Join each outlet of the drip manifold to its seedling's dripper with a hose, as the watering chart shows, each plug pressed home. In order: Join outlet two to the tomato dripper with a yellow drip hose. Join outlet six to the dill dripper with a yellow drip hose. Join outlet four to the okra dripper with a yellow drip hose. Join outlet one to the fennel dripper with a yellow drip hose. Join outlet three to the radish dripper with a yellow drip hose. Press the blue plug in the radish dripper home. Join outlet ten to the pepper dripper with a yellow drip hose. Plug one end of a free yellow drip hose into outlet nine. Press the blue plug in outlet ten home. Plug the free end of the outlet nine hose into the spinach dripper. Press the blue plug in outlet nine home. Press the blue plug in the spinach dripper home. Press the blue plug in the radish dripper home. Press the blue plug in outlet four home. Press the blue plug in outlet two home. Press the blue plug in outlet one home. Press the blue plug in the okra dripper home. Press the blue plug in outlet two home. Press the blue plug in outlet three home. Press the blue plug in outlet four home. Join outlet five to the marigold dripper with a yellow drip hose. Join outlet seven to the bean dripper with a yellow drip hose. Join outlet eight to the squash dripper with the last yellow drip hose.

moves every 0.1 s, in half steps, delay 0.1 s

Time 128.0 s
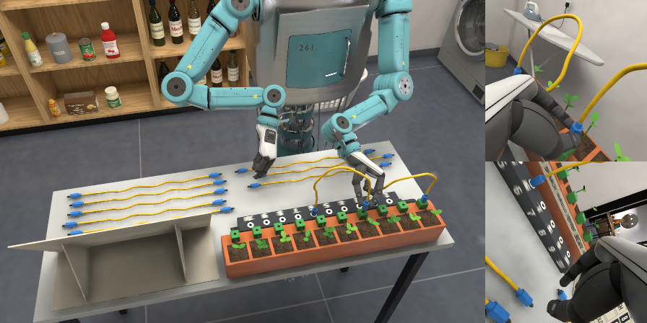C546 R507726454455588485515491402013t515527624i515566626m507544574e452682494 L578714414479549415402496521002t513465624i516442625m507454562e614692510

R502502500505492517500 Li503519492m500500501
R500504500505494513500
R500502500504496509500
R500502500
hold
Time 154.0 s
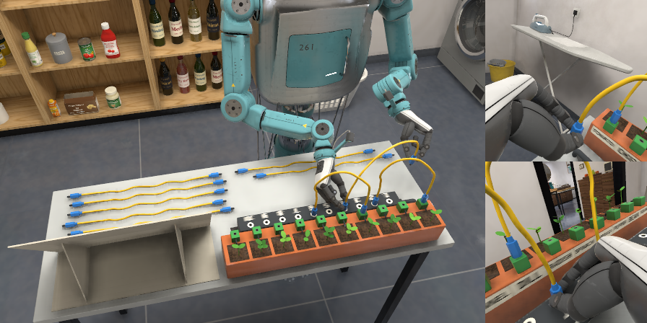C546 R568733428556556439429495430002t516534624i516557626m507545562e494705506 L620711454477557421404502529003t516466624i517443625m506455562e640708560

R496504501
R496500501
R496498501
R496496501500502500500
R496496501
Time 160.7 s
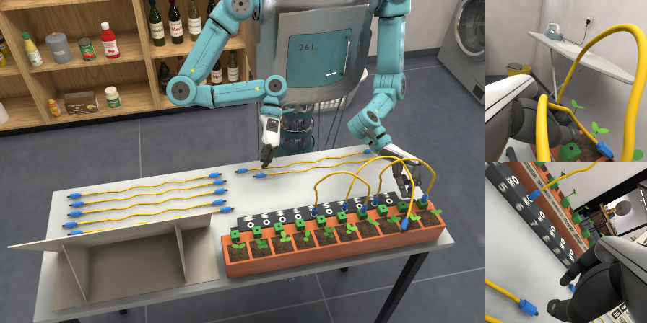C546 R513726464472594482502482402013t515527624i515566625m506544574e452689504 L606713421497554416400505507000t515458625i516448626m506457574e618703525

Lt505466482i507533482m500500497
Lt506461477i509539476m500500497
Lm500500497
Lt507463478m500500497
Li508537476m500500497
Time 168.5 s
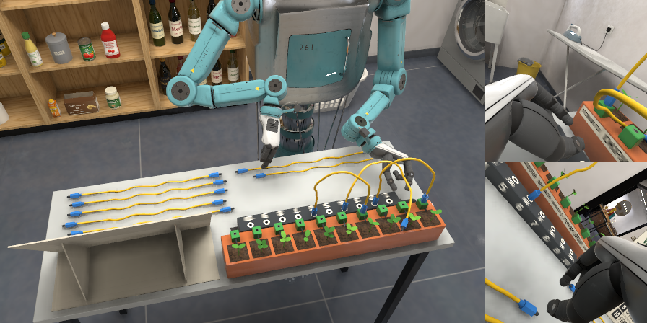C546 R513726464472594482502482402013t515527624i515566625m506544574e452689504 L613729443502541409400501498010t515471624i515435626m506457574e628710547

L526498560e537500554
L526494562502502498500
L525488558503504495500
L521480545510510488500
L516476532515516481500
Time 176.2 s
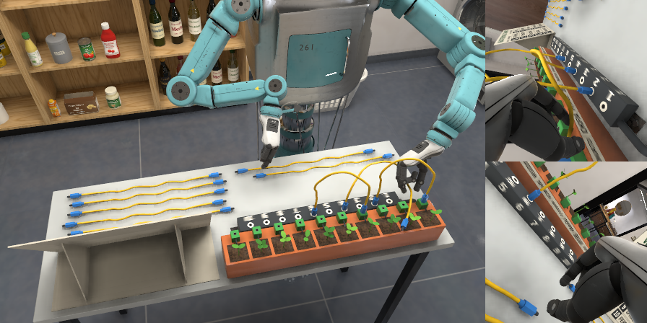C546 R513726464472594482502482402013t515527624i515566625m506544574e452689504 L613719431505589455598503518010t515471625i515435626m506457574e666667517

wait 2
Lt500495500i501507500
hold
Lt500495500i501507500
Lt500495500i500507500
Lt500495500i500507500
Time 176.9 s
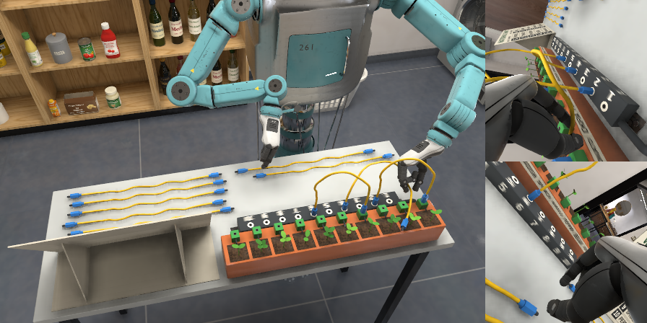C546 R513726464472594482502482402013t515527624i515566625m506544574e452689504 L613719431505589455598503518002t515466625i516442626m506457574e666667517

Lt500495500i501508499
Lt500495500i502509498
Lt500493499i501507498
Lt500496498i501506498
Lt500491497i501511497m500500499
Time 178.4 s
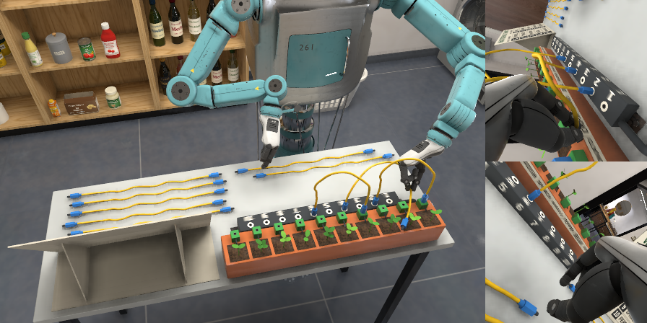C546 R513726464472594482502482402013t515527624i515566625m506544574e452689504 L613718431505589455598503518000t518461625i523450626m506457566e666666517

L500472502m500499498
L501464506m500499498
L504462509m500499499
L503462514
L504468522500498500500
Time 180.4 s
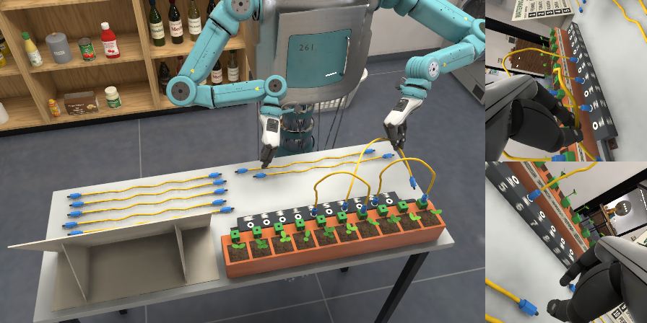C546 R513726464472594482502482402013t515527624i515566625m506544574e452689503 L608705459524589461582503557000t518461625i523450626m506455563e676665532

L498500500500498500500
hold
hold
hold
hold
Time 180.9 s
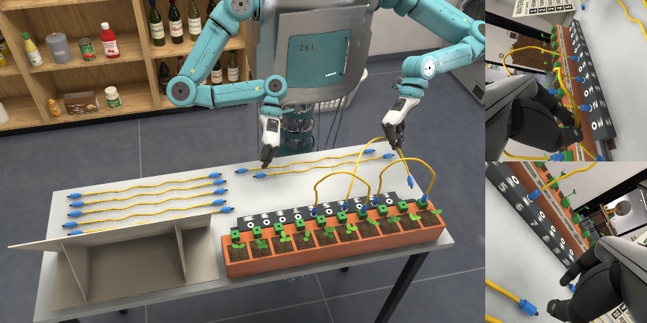C546 R513726464472594482502482402013t515527624i515566625m506544574e452689503 L608705459524589461581503558000t518461625i523450626m506455563e676665531

hold
L496500501500492500500
L492502501500484500500
L488502502500478500500
L488502500500474500500
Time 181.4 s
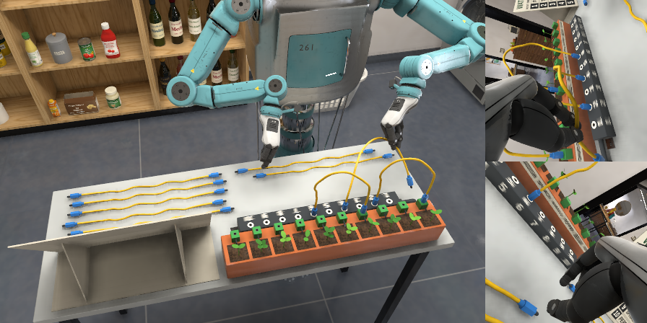C546 R513726464472594482502482402013t515527624i515566625m506544574e452689503 L607706459527589463577503564000t518461625i523450626m506455563e673668529

L486504501500472500500
L484506501500470500500
L484506501500470500500
L484506503500470498500
L486508503500470498500
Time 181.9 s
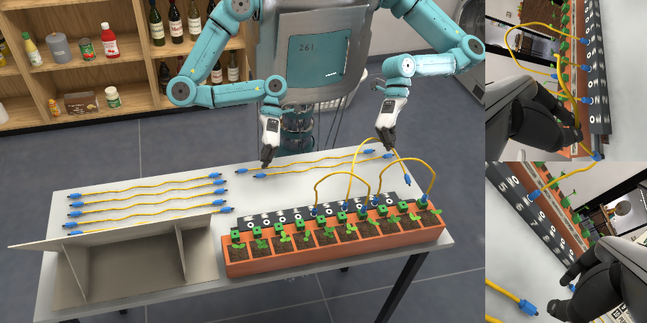C546 R513726464472594482502482402013t515527624i515566625m506544574e453689503 L603707460535589472557504582000t518461625i523450626m506455563e665675523

L486510501500472500500
L486510501500472500500
L488510500500470500500
L488512500500470500500
L488514500500472498500
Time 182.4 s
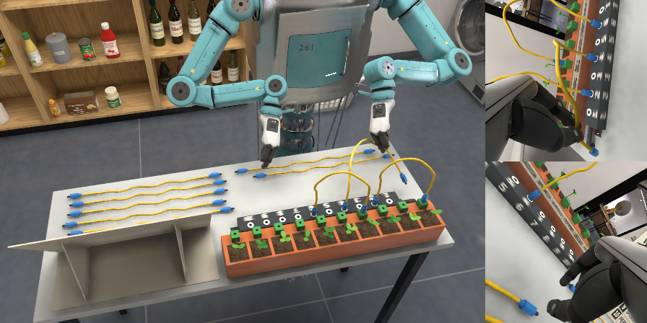C546 R513726464472594482502482402013t515527624i515566625m506544574e453689503 L600710461542589484529503596000t518461625i523450626m506455563e654682517

L488518500500472498500
L487520498500470500500
L487526498500472500500e459514487
L486532499500474500500e462514491
L484536501500482500500
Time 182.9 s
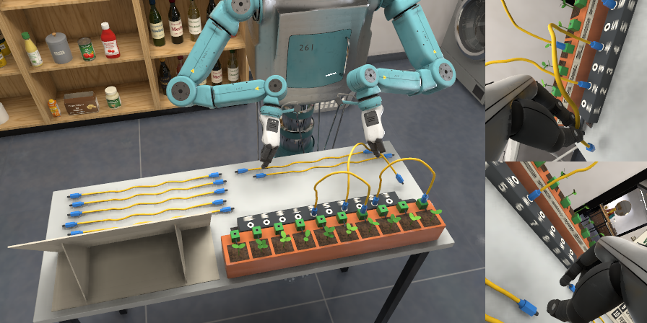C546 R513725464472594482502482402013t515527624i515566625m506544574e452689504 L596716461545589496503503600000t518461625i523450626m506455563e643687514

L482540503500492500500
L483540505
L483540505
L481542506
L481542506
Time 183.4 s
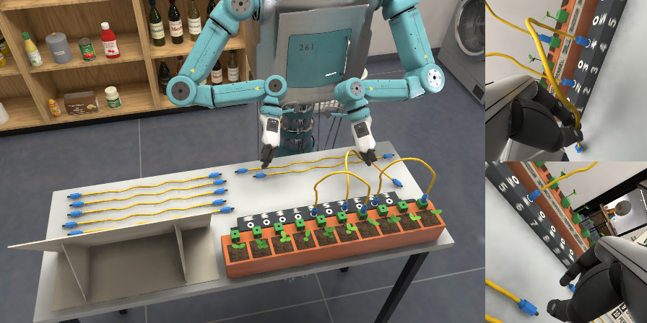C546 R513726464472594482502482402013t515527624i515566625m506544574e452689504 L592727462545589497499503600000t518461625i523450626m506455563e637692516

L482538503
L482536501
L486528501
L490520502
L494512501
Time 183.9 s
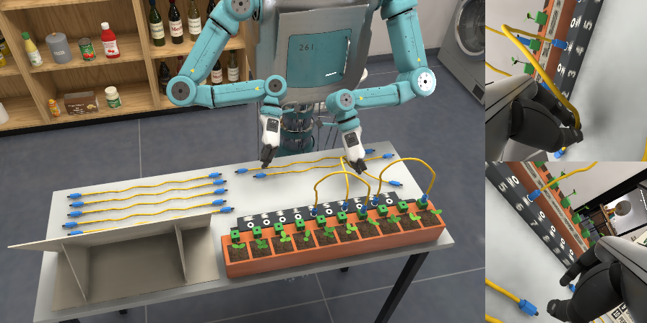C546 R513726464472594482502482402013t515527624i515566625m506544574e452689504 L588735463545589497499503600000t518461625i523450626m506455563e633694518

hold
hold
hold
hold
Lt498488495i496512494m500500501
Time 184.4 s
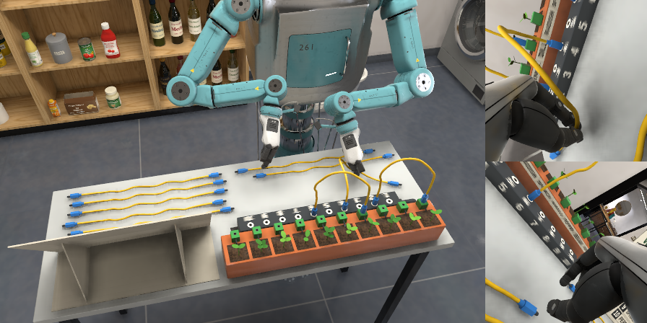C546 R513726464472594482502482402013t515527624i515566625m506544574e452689504 L587736463545589497500503600000t518461625i523450626m506455563e633695518

Lt498498498i495503498m500501505
Lt498509500i495490500m500499507
Lt500513500i497484499m500501509
Lt501513500i497484499m500501507
Lt500508500i498490500m500501504
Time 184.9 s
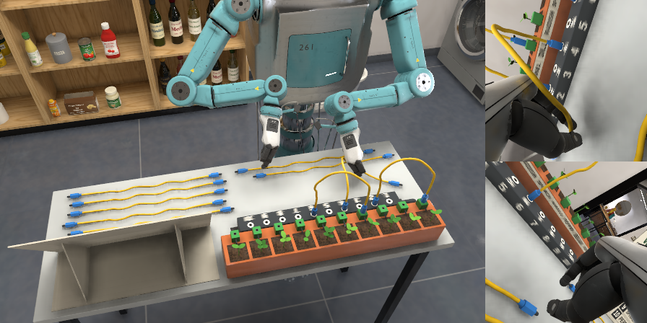C546 R513726464472594482502482402013t515527624i515566625m506544574e452689504 L587736463545589497500503600008t515470624i517438625m506456571e633695518

Lt500503500m500500502
hold
Lt500499500i500501500
hold
hold
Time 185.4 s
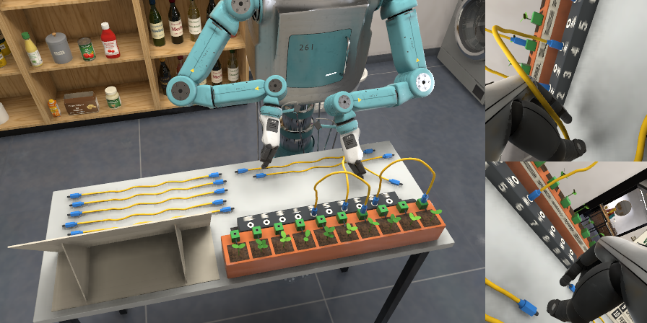C546 R513726464472594482502482402013t515527624i515566625m506544574e452689504 L587736463545589497500503600015t515474624i515432625m506457574e633695518

hold
L500494500e500494492
L500482500
L504472501
L513466504
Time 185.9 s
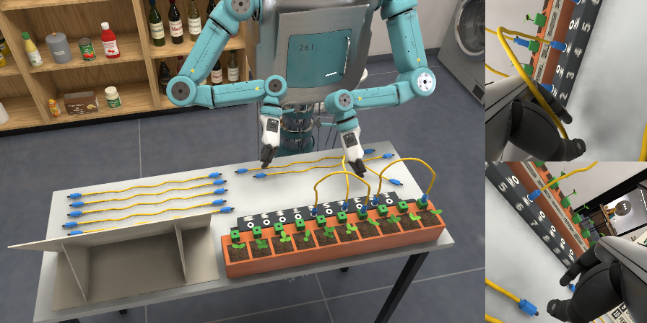C546 R513726464472594482502482402013t515527624i515566625m506544574e452689504 L588732463545589497500503600015t515474624i515432625m506457574e634693516

L527470501500502498500
L540484495499508494500
L549496489500512492500
L550500486500516492500
L548498485498516490500
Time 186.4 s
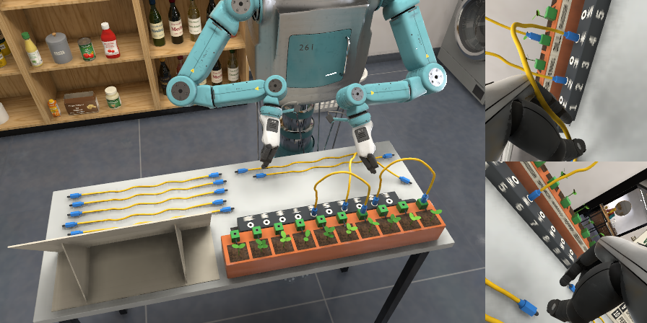C546 R513726464472594482502482402013t515527624i515566625m506544574e452689504 L598729461549587493508503600015t515474624i515432625m506457574e644690518

L546498485498516490500e546474508
L544500484500516490500
L542502484500516492500
L534502487499514494500
L527500491499510496500
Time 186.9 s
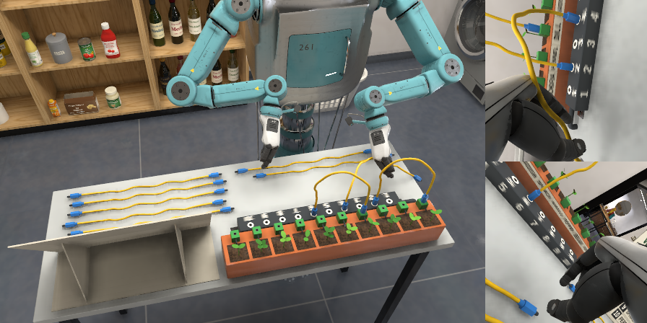C546 R513726464472594482502482402013t515527624i515566625m506544574e452689504 L610729456555582484524503597015t515474624i515432625m506457574e655684520

L517500495499506496500
L507500497
L502500500
hold
hold
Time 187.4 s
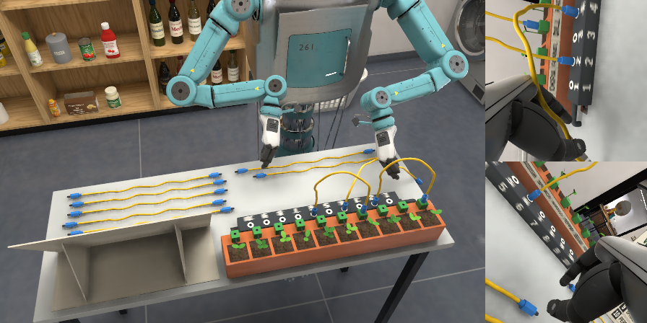C546 R513726464472594482502482402013t515527624i515566625m506544574e452689504 L612729456555581483526503597015t515474624i515432625m506457574e656683521

hold
Lt500495500i500505500
hold
Li500505500
Lt500496500i500505500
Lt499496500i500505500
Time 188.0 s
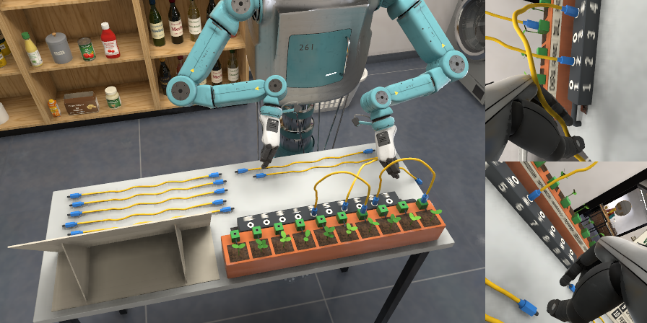C546 R513726464472594482502482402013t515527624i515566625m506544574e452689504 L612729456555581483525503597008t515470624i515437625m506457574e656683521

Lt500496500i501505500
Lt500495500i501506500
Lt500495500i501505500
Lt500495500i500506500
Lt500495500i501506500
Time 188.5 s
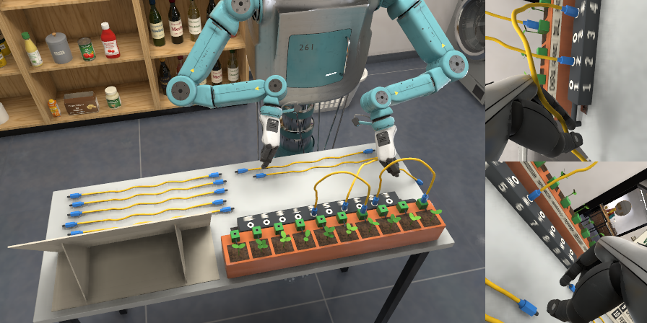C546 R513726464472594482502482402013t515527624i515566625m506544574e452689504 L612729456555581483525503597000t515464625i516445626m506457574e656683521

Lt500495500i501506499
Lt500494499i501506498
Lt500493499
hold
L500494500t500493499
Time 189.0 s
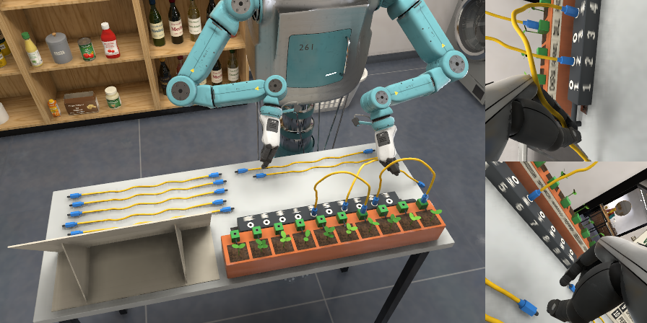C546 R513726464472594482502482402013t515527624i515566625m506544574e452689504 L612729456555581483525503597000t515459625i517449625m506456574e656683521

L500484500
L500472500t500499499
L498466498t500496498i500503499
L494462499t500491497i501507498m500500498
L490462502t501487495i502510496m500500497
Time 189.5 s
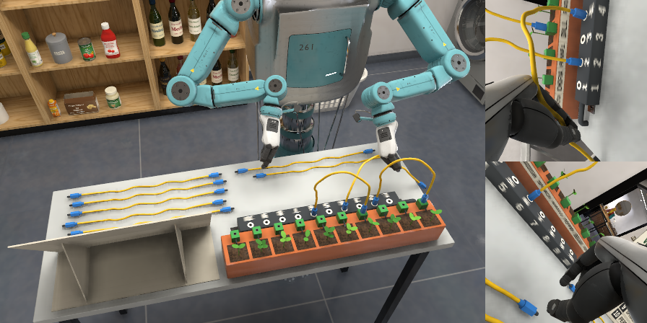C546 R513726464472594482502482402013t515527624i515566625m506544574e452689504 L612723456555581483526503597000t515459625i517449625m506456574e657681520

L485466505m500500497
L475478507500496500500t501488496m500500497
L465486509500494500500m500500497e469504475
L461492509500492500500m500500497e463506474
L461494509500490500500m500500497
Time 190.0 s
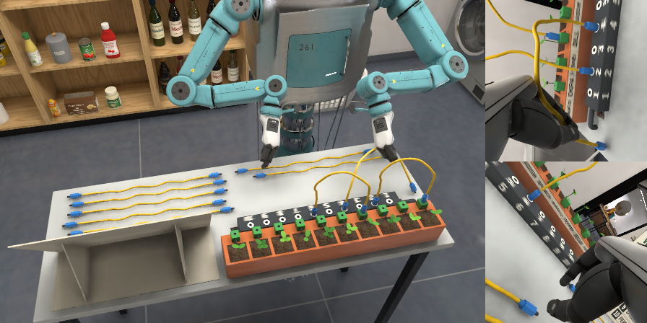C546 R513726464472594482502482402013t515527624i515566625m506544574e452689504 L605716457556582484523503597000t515457624i517449625m506456570e651681515

L461498509500490500500m500500497
L463502507500490500500m500500497
L464508505500488500500m500500497
L468516504500488498500m500500497
L472526503500488498500m500499498
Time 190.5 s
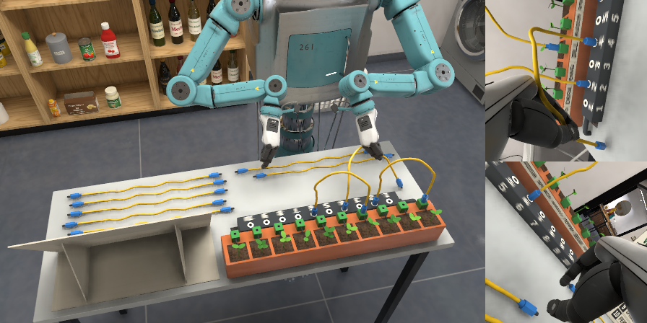C546 R513726464472594482502482402013t515527624i515566625m506544574e453689504 L595717460557581491511503599000t515457624i517449625m506456564e639685511

L476532502500490500500m500499498
L480534502500492500500
L482536499500496500500
L482536499
L484536501
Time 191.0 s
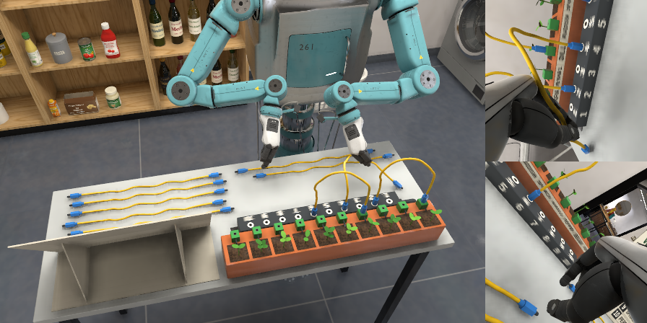C546 R513726464472594482502482402013t515527624i515566625m506544574e452689504 L589726460558581494505503600000t515457624i517449625m506455563e631690511

L484536501e486508501
L488536500
L490534500
L492532501
L494526501
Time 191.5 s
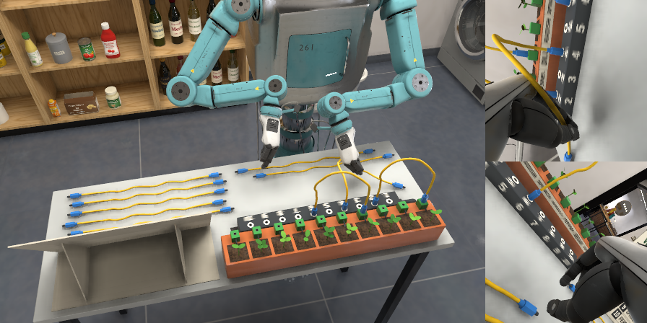C546 R513726464472594482502482402013t515527624i515566625m506544574e452689504 L586736460558581494505503600000t515456624i517449625m506455563e628692513

L496516501
L498506498
hold
L500500500
hold
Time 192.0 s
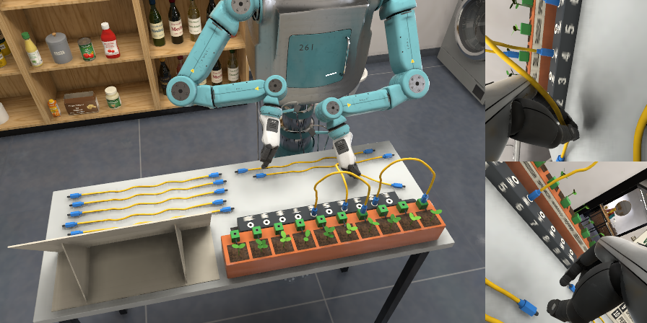C546 R513726464472594482502482402013t515527624i515566625m506544574e452689504 L585738460558581494506503600000t515456624i517449625m506455563e627693513

hold
hold
L500500500500498500500t501495498i500505498m500500501
Lt500517503i498483503m500501505
Lt500542502i498460502m500502508
Lt500549500i497458501m500501506
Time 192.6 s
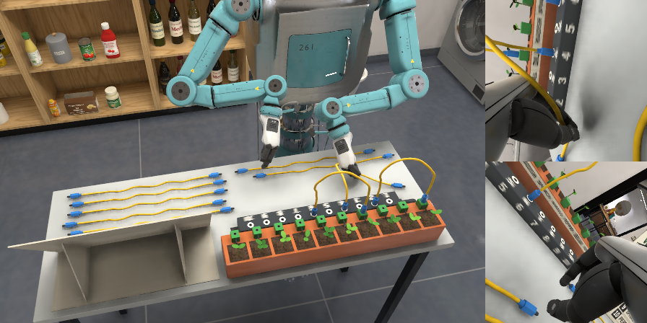C546 R513726464472594482502482402013t515527624i515566625m506544574e452689504 L585738460558581495505503600000t515463626i516442627m506456566e627693513

Li500466497
Lm500499505
hold
hold
L506490501t501499500i500503500m500500501
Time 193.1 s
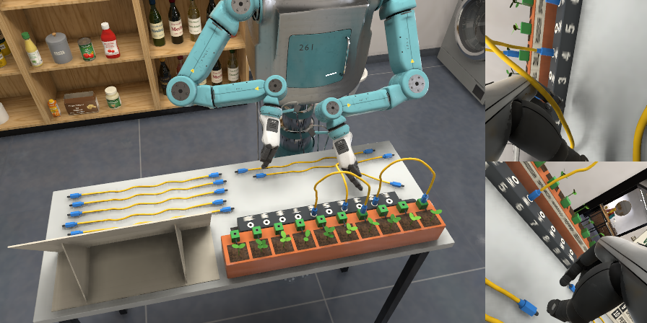C546 R513726464472594482502482402013t515527624i515566625m506544574e452689504 L585738460558581495505503600064t515507625i515400625m506456574e627693513

L513478502t501493500i500509500
L523470502t500489500i500513500
L531470502t500490500i500512500
L540480499500502500500t500490500i500512500
L550490495500506500500t500490500i500511500
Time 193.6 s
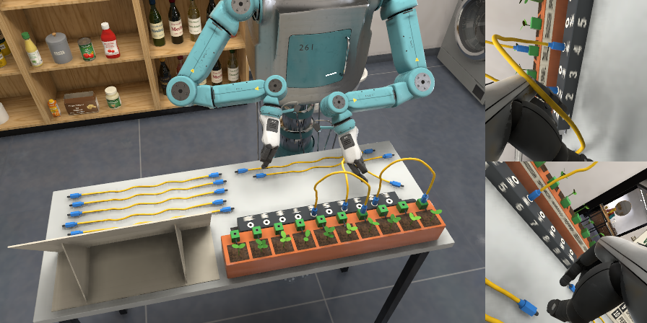C546 R513726464472594482502482402013t515527624i515566625m506544574e452689504 L592731461558582494505503600044t515495625i515416625m506456574e634691514

L555498492500510500500t500490500i500505500e559480511
L555504490502514500500t500491500i500504500
L553506488502518500500t500498500i500506500
L550508486500520502500t501487498i502519497m500500497
L546508487500520502500t500499500i500501500m500501500
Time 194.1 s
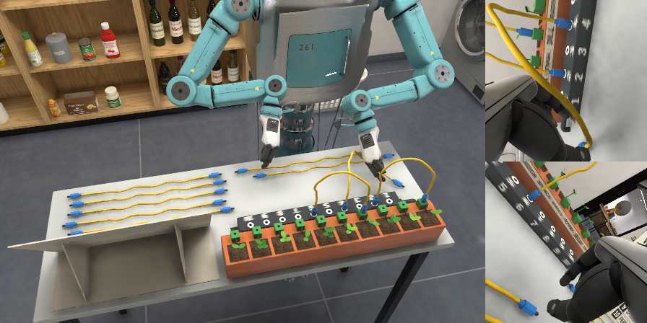C546 R513726464472594482502482402013t515527624i515566625m506544574e452689504 L605732458556582488518503598029t515485625i515425625m506456574e650686518

L539508489500518500500t500499500m500500501
L529508491500514500500
L521506492500510500500i499496500
L511504496
hold
